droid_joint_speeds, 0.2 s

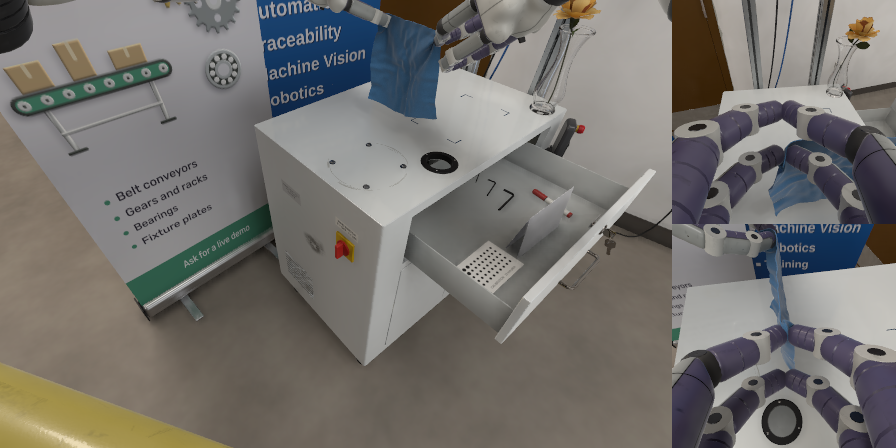R joints 108 19 -99 66 -72 46 -92, 1010 17 1115, 50 55 -67, 74 -67 0, 0, tips 29 -7 235, 29 16 235, -29 11 236, -29 -8 236. L joints 113 25 -124 54 -15 27 -140, 1142 196 1161, 68 -61 -41, -67 -74 0, 0, tips 30 7 235, 29 -12 236, -29 -11 236, -29 14 235. Torso joints 535. Camera 149 23 1402, 67 20 -71, 29 -96 0

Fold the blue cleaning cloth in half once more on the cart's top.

[0.00, 0.00, 0.00, 0.00, 0.00, 0.00, 0.00, 1.00, 0.000, 0.000, 0.000, 0.000, 0.000, 0.000, 0.000, 0.000, 0.000, 0.000, 0.000, 0.000, 0.00, 0.00, 0.00, 0.00, 0.00, 0.00, 0.00, 1.00, 0.000, 0.000, 0.000, 0.000, 0.000, 0.000, 0.000, 0.000, 0.000, 0.000, 0.000, 0.000, 0.000]
